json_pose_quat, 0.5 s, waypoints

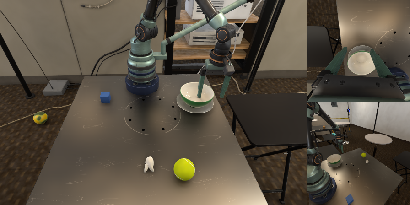R 271 267 136, 0 0 -100, -6 -100 0, 75. Camera 831 25 570, -77 3 -64, 4 100 0
{"arm": {"position": [0.271, 0.267, 0.136], "rotation": [0.000, 1.000, -0.031, 0.000], "gripper": 0.075}}

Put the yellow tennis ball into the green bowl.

{"arm": {"position": [0.431, 0.163, 0.109], "rotation": [-0.089, 0.966, 0.000, 0.243], "gripper": 0.080}}
